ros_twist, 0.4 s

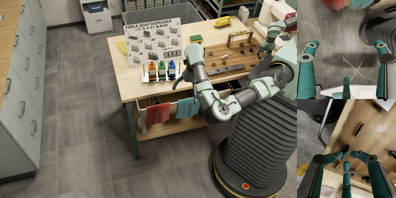R 303 -353 60, 0 0 -100, 88 -48 -1, 24, tips 0 -20 147, 17 10 147, -17 10 146. L 319 466 316, 0 0 -100, 0 -100 0, 142, tips 0 82 147, 71 -41 147, -71 -41 147. Base. Camera -209 1196 1231, 51 -44 -74, -68 -73 -4

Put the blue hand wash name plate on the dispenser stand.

right_twist: {linear: {x: -0.002, y: -0.001, z: -0.028}, angular: {x: 0.00, y: 0.00, z: 0.00}}
right_gripper: {position: 0.024}
right_thumb: {thumb_x: 0.000, thumb_y: 0.000, thumb_z: 0.000}
right_index: {index_x: 0.000, index_y: 0.000, index_z: 0.000}
right_middle: {middle_x: 0.000, middle_y: 0.000, middle_z: 0.000}
left_twist: {linear: {x: 0.000, y: 0.000, z: 0.000}, angular: {x: 0.00, y: 0.00, z: 0.00}}
left_gripper: {position: 0.142}
left_thumb: {thumb_x: 0.000, thumb_y: 0.000, thumb_z: 0.000}
left_index: {index_x: 0.000, index_y: 0.000, index_z: 0.000}
left_middle: {middle_x: 0.000, middle_y: 0.000, middle_z: 0.000}
cmd_vel: {linear: {x: 0.000, y: 0.000}, angular: {z: 0.000}}
